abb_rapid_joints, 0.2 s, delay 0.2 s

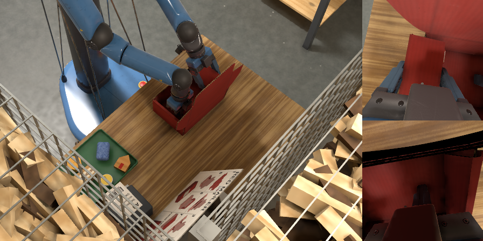R joints -17 17 70 0 -86 17, 514 -82 795, 1 -1 -100, 0 -100 1, 0. L joints -24 0 96 -16 -68 24, 516 83 850, 51 5 -86, -2 -100 -7, 76. Torso joints 746. Base. Camera 1129 -846 2503, -30 38 -87, 74 67 4
T_ROB_R: MoveAbsJ [-17.2,16.8,69.7,-0.5,-86.3,17.0], vmax, fine, tool0;
T_ROB_R: g_MoveTo 0.0;
T_ROB_L: MoveAbsJ [-24.0,-0.5,95.8,-15.7,-68.5,23.8], vmax, fine, tool0;
T_ROB_L: g_MoveTo 75.6;
Set_torso [746.1];
Set_base [0.0,0.0,0.0];

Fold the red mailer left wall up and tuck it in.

T_ROB_R: MoveAbsJ [-17.2,16.8,69.1,-0.4,-85.9,17.0], vmax, fine, tool0;
T_ROB_L: MoveAbsJ [-23.9,-0.6,95.4,-15.3,-67.8,24.0], vmax, fine, tool0;
T_ROB_L: g_MoveTo 93.6;
Set_base [-0.1,0.0,0.0];
